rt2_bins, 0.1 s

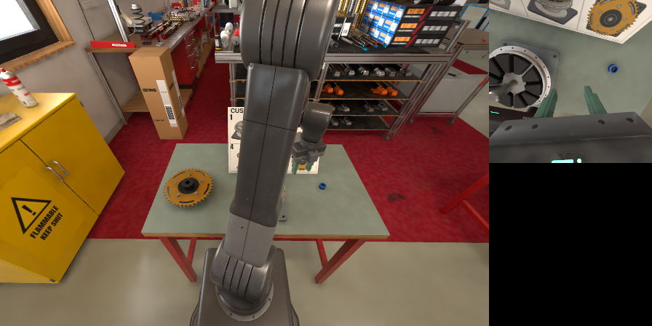R 410 -212 162, 0 1 -100, 30 -95 -1, 49. Base. Head 0 45. Camera -88 -1 693, 71 0 -71, 0 -100 0

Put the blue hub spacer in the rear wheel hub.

0 133 113 120 128 128 128 142 128 128 128 128 128
